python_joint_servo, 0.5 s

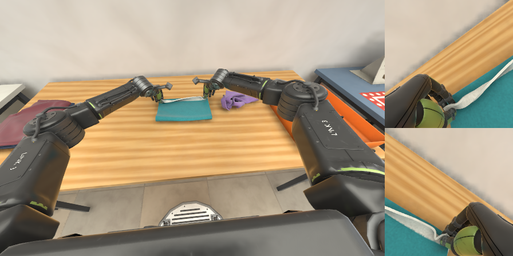R joints 86 22 -102 58 62 -42 55, 708 -139 43, 10 9 -99, 100 -1 10, 0, tips 17 42 125, 19 54 126, 4 52 126, -13 47 121, -28 49 109. L joints 76 24 -84 66 48 -52 54, 687 122 40, 10 -7 -99, -99 2 -10, 0, tips 16 -43 122, 21 -59 125, 5 -57 124, -12 -53 122, -28 -55 109. Torso joints 365. Base. Head -5 52. Camera 100 -7 526, 61 -5 -79, -9 -100 0
right.servo_j([1.494, 0.388, -1.779, 1.019, 1.086, -0.733, 0.963])
right.gripper.move(0.000)
right.move_thumb(0.017, 0.042, 0.125)
right.move_index(0.019, 0.054, 0.126)
right.move_middle(0.004, 0.052, 0.126)
right.move_ring(-0.013, 0.047, 0.121)
right.move_little(-0.028, 0.049, 0.109)
left.servo_j([1.330, 0.423, -1.469, 1.151, 0.836, -0.905, 0.938])
left.gripper.move(0.000)
left.move_thumb(0.016, -0.043, 0.122)
left.move_index(0.021, -0.059, 0.125)
left.move_middle(0.005, -0.057, 0.124)
left.move_ring(-0.012, -0.053, 0.122)
left.move_little(-0.028, -0.055, 0.109)
torso.move(0.365)
base.move(0.000, 0.000, 0.000)
head.move(-0.089, 0.906)

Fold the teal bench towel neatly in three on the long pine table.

right.servo_j([1.474, 0.371, -1.776, 0.978, 1.084, -0.712, 0.951])
right.move_thumb(0.017, 0.064, 0.116)
right.move_index(0.019, 0.038, 0.120)
right.move_middle(0.004, 0.045, 0.123)
left.servo_j([1.317, 0.409, -1.470, 1.120, 0.827, -0.883, 0.933])
left.move_thumb(0.017, -0.055, 0.118)
left.move_index(0.020, -0.048, 0.121)
left.move_middle(0.005, -0.053, 0.123)
